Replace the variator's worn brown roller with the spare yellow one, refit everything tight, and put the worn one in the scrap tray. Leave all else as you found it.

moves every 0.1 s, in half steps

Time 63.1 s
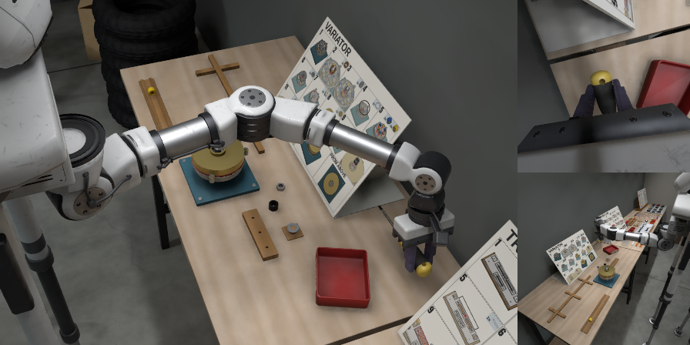C546 R590765446508598480407500464032e502704492

hold
hold
R485496495
R467492486
R438484472
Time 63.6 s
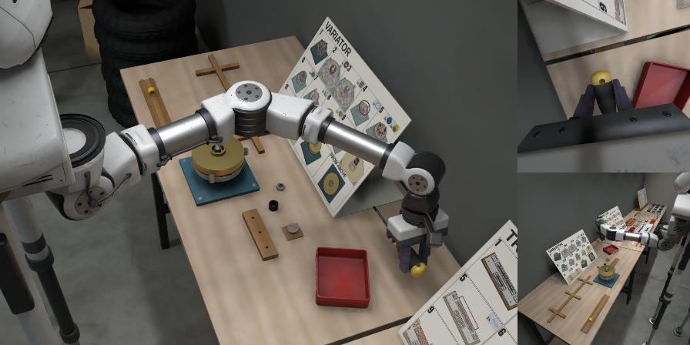C546 R586764444508598480407500464032e500703494

R415478457e464484547
R401472456e464484547
R398470464e458476547
R400470486e453474549
R405476513497500500500
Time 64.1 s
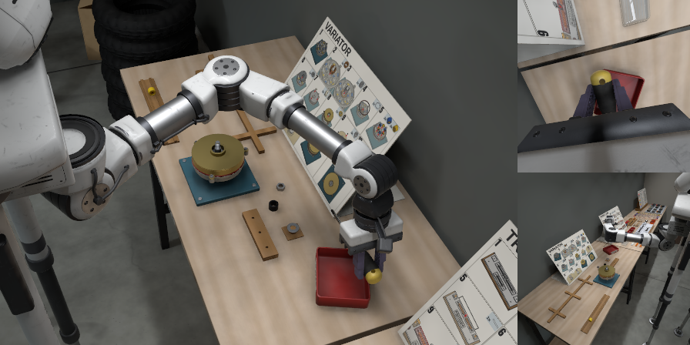C546 R559757436509598481407501464032e489697507

R417470548493500498500
R426470577492502499500
R437472595492502499500
R446476600492500499500
R450476604493500498500
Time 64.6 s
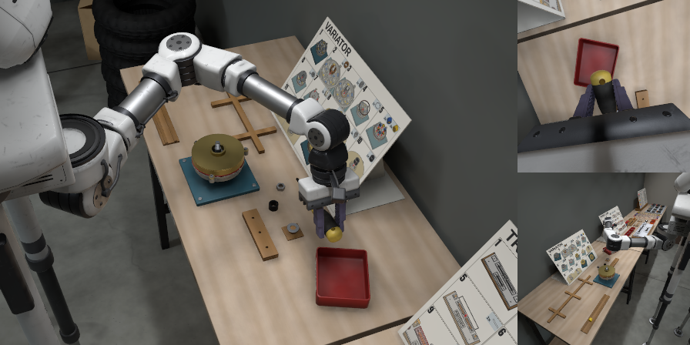C546 R542750458511596473407501464032e465696525

R447474604493500498500e398518544
R447474604493500498500e397518537
R447478604493500498500e402514527
R447480604493500498500e402518521
R447482604493500498500
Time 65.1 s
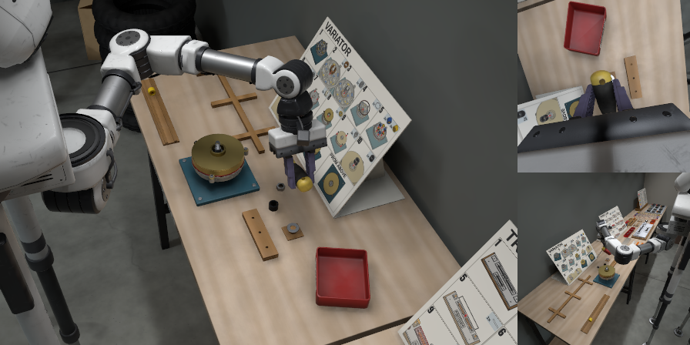C546 R529744482513594467407501464032e438700534

R447488607493500498500
R448498611493500498500
R449508613492500497500
R451516611492500497500
R453520607493500498500
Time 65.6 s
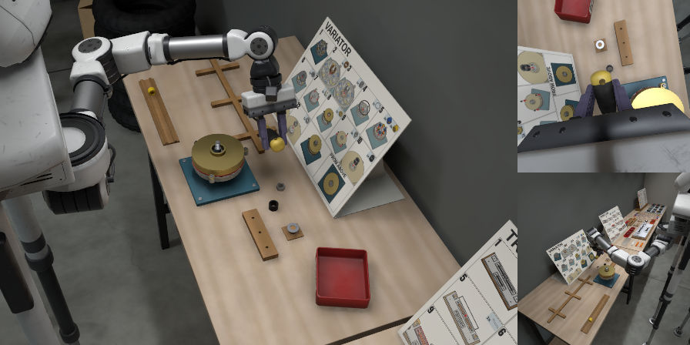C546 R514745514516590460407501464032e417706535

R454520606493500498500e461528494
R451518606493500498500e469526495
R447518604493500498500
R447516601489500496500
R453516596483500493500
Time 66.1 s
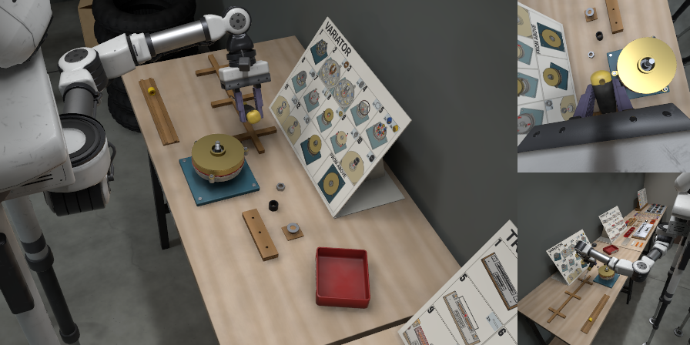C546 R501750542519585451407500464032e409712533

R463516582470500489500
R473516563458500486500
R481514548457500484500
R484510540463500485500e538514501
R486502533475500490500e535498504
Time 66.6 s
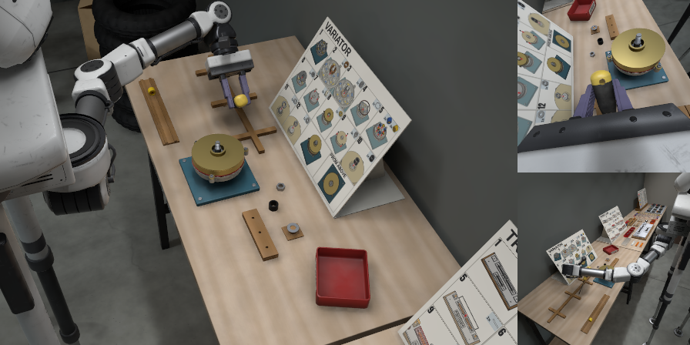C546 R494753557529560426407501464032e416720533

R487494530489500496500e527488503
R488486532508500503500e512466505
R489478539525500510500e501442504
R482474547541498517500e484426503
R476474555552498521500
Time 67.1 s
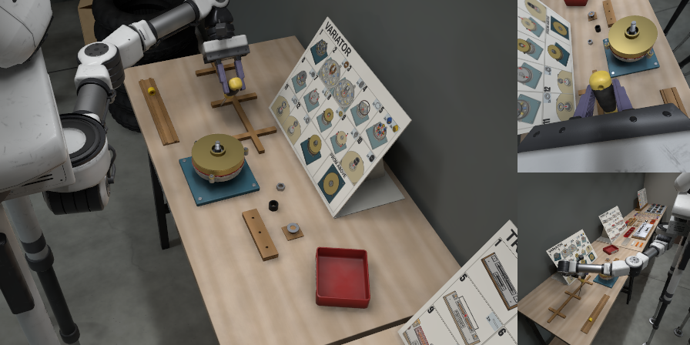C546 R490748567524574438407500464032e419709535

R478474557555500521500
R477478559557500522500
R474482565558500521500
R470488566558500521500
R473492563555500521500
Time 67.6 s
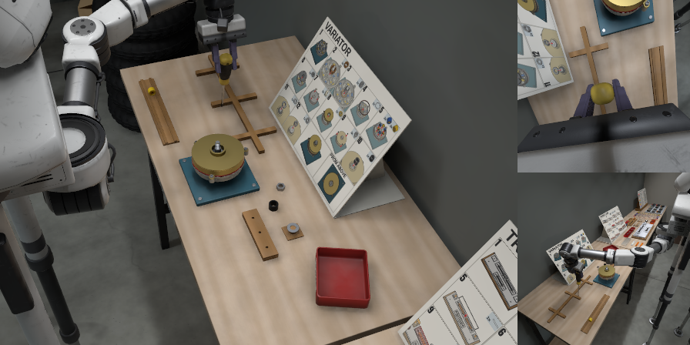C546 R485744580510596474406500465032e414693533

R476496558548498519500
R484498546537498515500
R488500532526500509500
R494500518517500507500
hold
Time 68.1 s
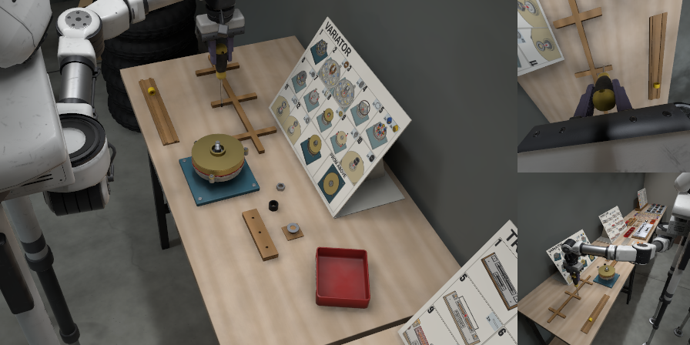C546 R481743589500600499407500464031e412688532

R500500506507500502500
R498500504
hold
R500498503
R502488499503502500500
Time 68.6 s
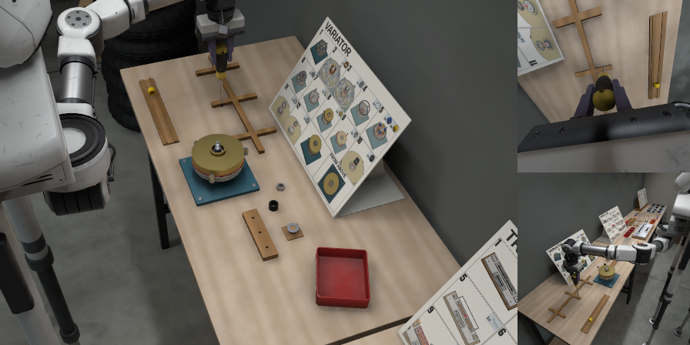C546 R481743589500600500406500465031e412687532

R503476492503510500500
R507472481502536499500
R509474474500564500500
R511474470498586501500
R511472464498598501500
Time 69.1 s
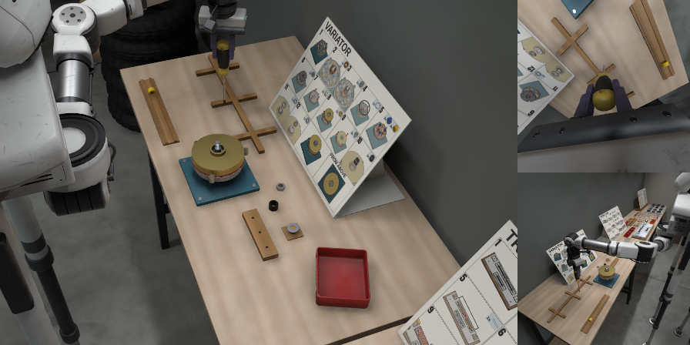C546 R483736584500600500401500515031e410684531

R513470460499604498500
R513468460499604498500
R514468461500604500500
R514470461498604501500
R513470463498606501500
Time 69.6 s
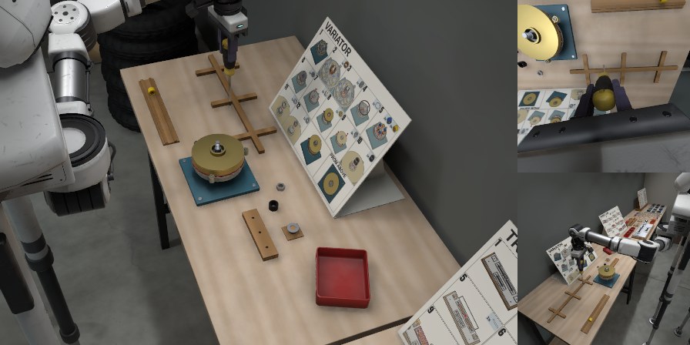C546 R487728573500600500456500590031e408683530

R511468461500606500500
R513468460500604500500
R513468457498604501500
R513470457498604501500
R511472458500604500500e498484494
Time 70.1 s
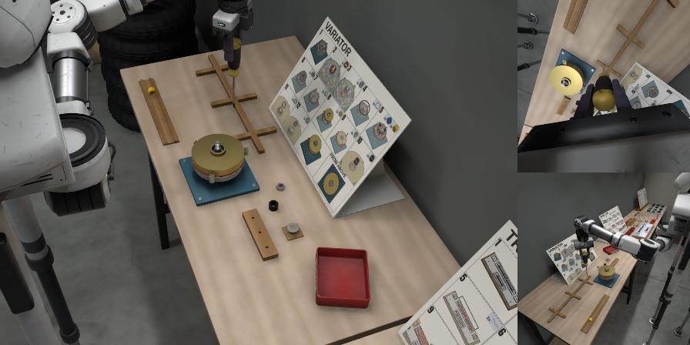C546 R490720562500600500549500587031e408682530

R512480455499604498500e498484494
R513488454500604500500
R515494453500604500500
R516498452498604501500e504492499
R518498450498604501500e505484496
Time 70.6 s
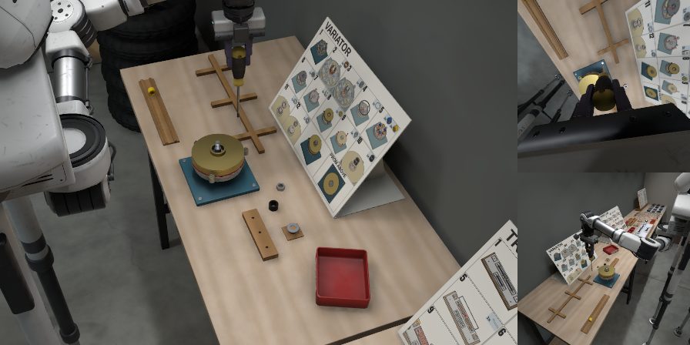C546 R494717551500600500598500520031e408680529

R515498450500604500500
R515500450500604500500e506498500
R515500453500604500500e507492499
R515498453500602500500e510500502
R513498451498598501500e514514507
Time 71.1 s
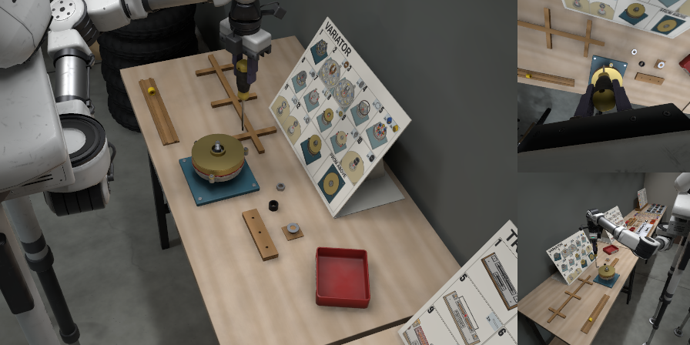C546 R498717537500600501566501425031e410679529

R511500458498586501500e512520508
R508502469500568500500e511518506
R506514482500544500500e505518506
R503526492500524500500e501516504
R502528496500510500500
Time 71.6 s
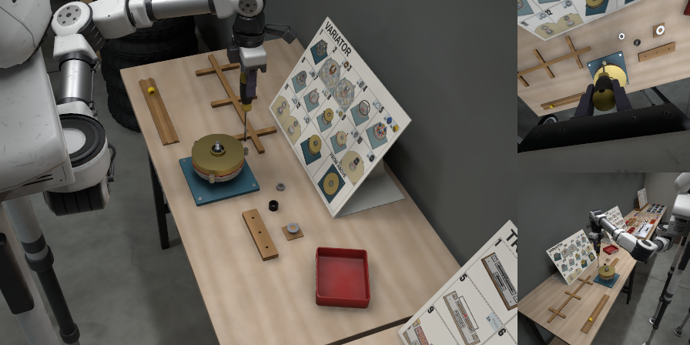C546 R500721531500600501526501403031e412684531

R500524500
R500518500
R503512500500500500500
R503508500
R502508499
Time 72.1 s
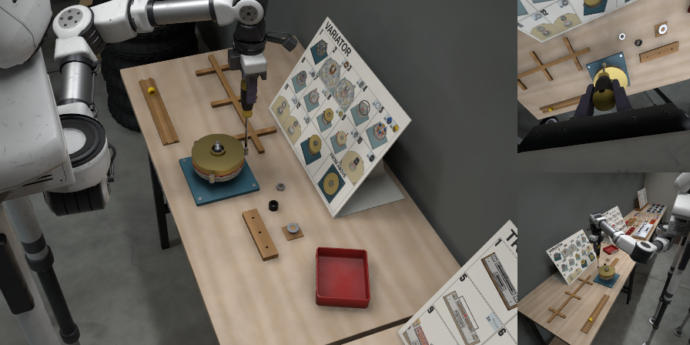C546 R500725531500600501526501403031e412686532

R499508498
R500508500
hold
R501506502
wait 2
R500504503500452500500
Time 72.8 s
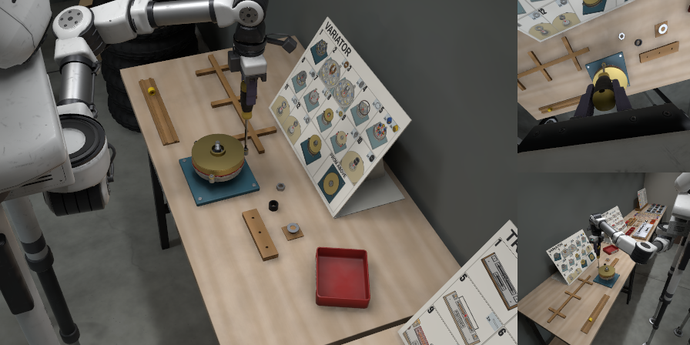C546 R500725530500600500526500403031e412686532

R500504503500404500500
R498504501502382499500
R498502501502380499500
R498502501500380500500
R498504501499380498500
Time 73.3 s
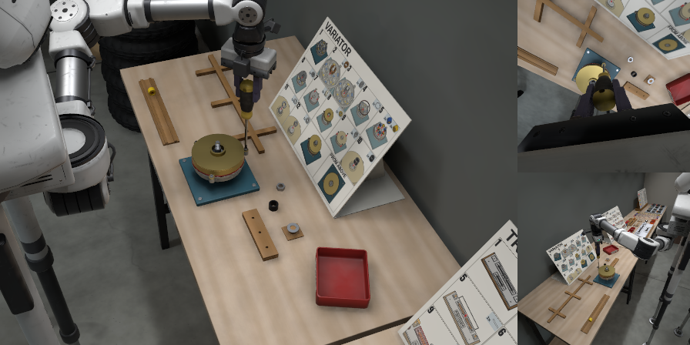C546 R500725531499600501591501459031e410679530

R497504500499380498500e491464487
R499504498499380498500
R499504498499382498500e496492495
R500504497499382498500e496506501
R500504497499380498500e495512504
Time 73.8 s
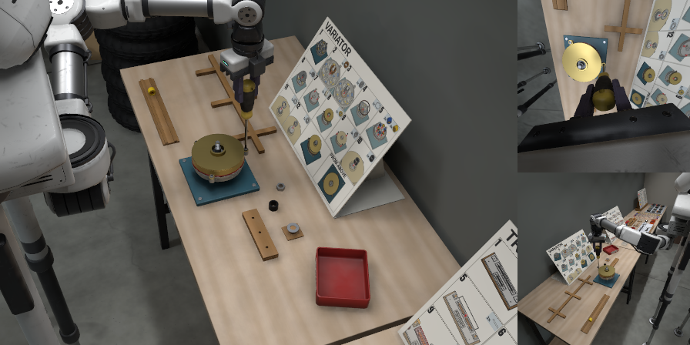C546 R499725531499600500571501570031e409673527

R500504497500380497500
R500504497500382497500e494508502
R502504499500382497500
R502504499500380497500e495514504
R502504499500380497500
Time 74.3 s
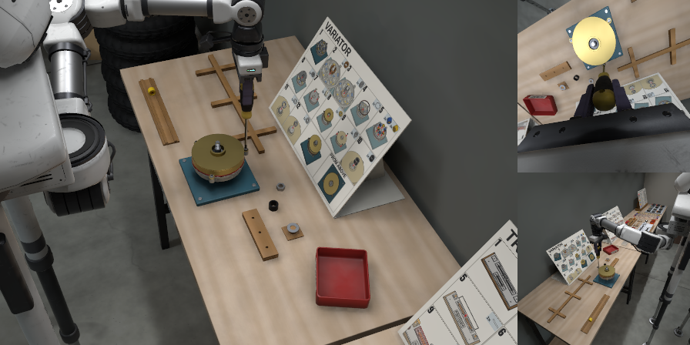C546 R498725531499600499470500595031e409673527

R502504499500380497500e496506501
R502504499502380499500e496502501
R503504497502382499500e498510504
R504504499502382499500e500502500
R504504499503380500500e503508503
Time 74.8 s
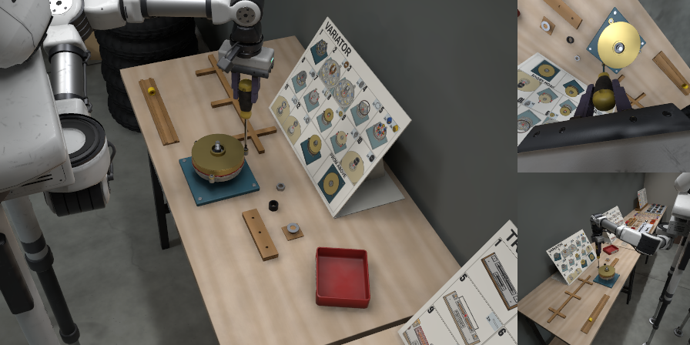C546 R498725530500600499402500518031e408674527

R506504500503380500500e501502502
R506504500503380500500e503498500
R504504502502380499500e503500500
R504504502502382499500
R503502503500390500500
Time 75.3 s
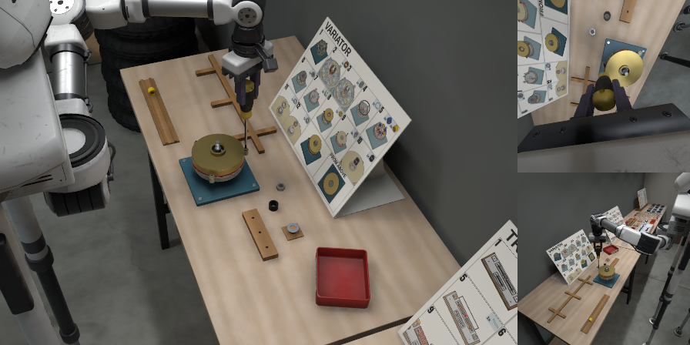C546 R499725529500600500439500421031e409673527

R503492500500430500500e502476490
R502482499500480500500e501502502
R500482497500544500500e502526511
R497492497500592500500e503538516
R497500500500614500500e503540516
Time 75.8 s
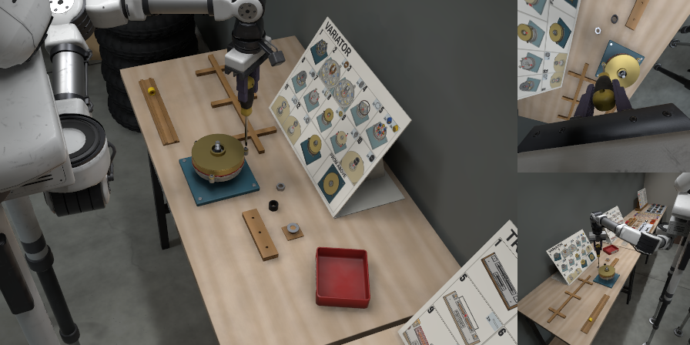C546 R499723529500600500437500422031e410674528

R496500501500618500500
R496498501502620499500
R496498501502620499500
R496498501501618502500e498506501
R497500503501618502500
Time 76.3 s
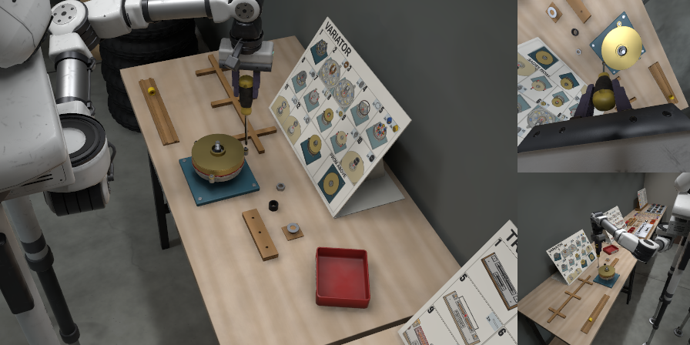C546 R498722529500600500402500519031e410682530

R497500503500618500500e495492497
R497502503499618498500
R497500503500618500500e497500500
R500500503500620500500e502496499
R501498504500620500500e503498500
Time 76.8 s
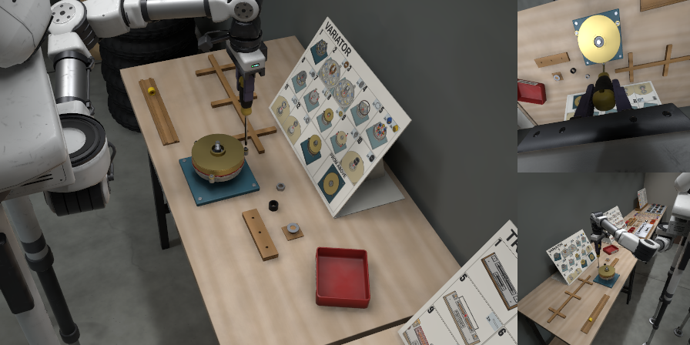C546 R498723530500600500472500596031e409681530

R503500503500618500500e502494499
R504500502500618500500
R504500502500618500500e503500500
R504502502500620500500e503498500
R503500503500620500500
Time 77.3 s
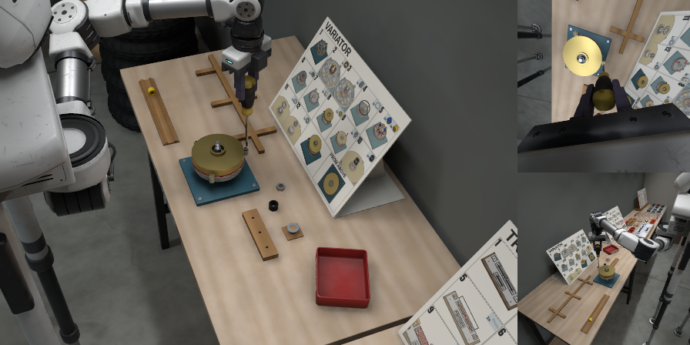C546 R499723531500600500572500570031e410681530

R504500502500618500500e503498500
R506502500500618500500
R503502497500620500500e502496499
R502504499500612500500e500492497
R500510500500570500500
